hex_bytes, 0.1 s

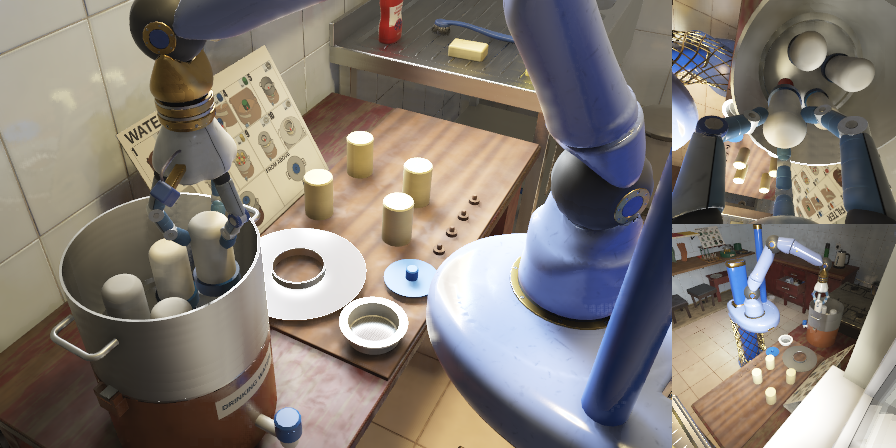R -158 482 607, 1 100 1, -79 1 62, 44, tips 0 -29 146, 26 15 146, -27 16 146. Base. Camera 805, -1 62 79, 100 1 0

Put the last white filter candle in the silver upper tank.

8057FE88F800800800CBF800800800800800800800800800800800800
